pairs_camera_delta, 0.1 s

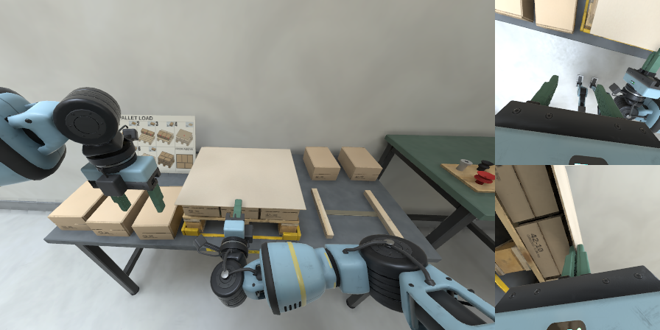R -28 120 533, 4 -61 79, 0 -79 -61, 2. L -235 90 394, 0 79 61, 100 3 -4, 70. Base. Camera 611, 0 -80 -60

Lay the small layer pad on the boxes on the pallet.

R: position x=+0 y=+9 z=+7 rotation rx=+0.1 ry=+0.0 rz=+0.0 grip=-2 | L: position x=+0 y=+0 z=+0 | base forward=+0 left=+0 turn_left=+0.0
